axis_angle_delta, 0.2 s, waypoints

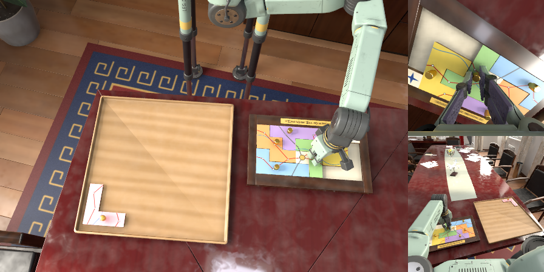R 625 285 46, 0 0 -100, 46 -89 0, 14. Base. Camera 958 -45 1050, -36 -1 -93, -3 100 0

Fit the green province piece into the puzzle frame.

position: 0.0 0.0 0.0; gripper: 2.9
base: 0.0 0.0 0.0
